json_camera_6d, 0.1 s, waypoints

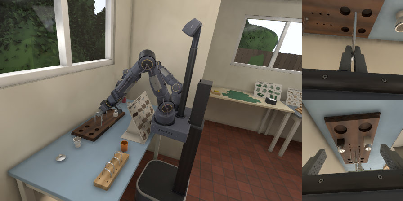R -309 -73 1533, -27 94 -21, 95 21 -24, 107. L -367 98 1094, -67 60 43, -30 32 -90, 5. Base. Camera 721, 11 -92 -37
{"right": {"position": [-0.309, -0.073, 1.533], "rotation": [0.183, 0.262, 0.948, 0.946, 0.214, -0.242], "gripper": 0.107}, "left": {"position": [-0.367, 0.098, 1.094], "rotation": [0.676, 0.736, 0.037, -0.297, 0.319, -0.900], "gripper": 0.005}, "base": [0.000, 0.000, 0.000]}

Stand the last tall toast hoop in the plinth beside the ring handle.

{"right": {"position": [-0.309, -0.073, 1.533], "rotation": [0.183, 0.263, 0.947, 0.946, 0.214, -0.242], "gripper": 0.107}, "left": {"position": [-0.363, 0.083, 1.207], "rotation": [0.679, 0.734, 0.032, -0.308, 0.324, -0.895], "gripper": 0.000}, "base": [0.001, 0.000, 0.000]}
